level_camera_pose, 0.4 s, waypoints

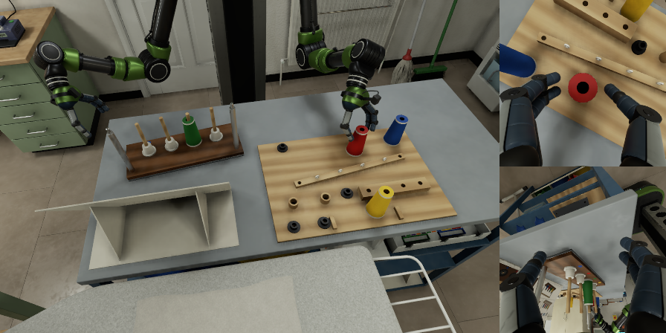R -569 718 757, 41 91 -6, 12 0 99, 110, tips 0 -65 146, 12 62 147, -12 63 147. L 333 712 668, 27 87 -42, -84 0 -54, 65, tips 0 41 145, 12 -40 146, -12 -41 146. Base. Camera 813, -3 80 60, 100 4 0
R358679439541591494512500599110t500500500i500500500m500500500 L583678417527587458416500446065t500500500i500500500m500500500 B500500500

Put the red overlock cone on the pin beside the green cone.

L583678417527587458416500446050t500492500i500508500m500508500
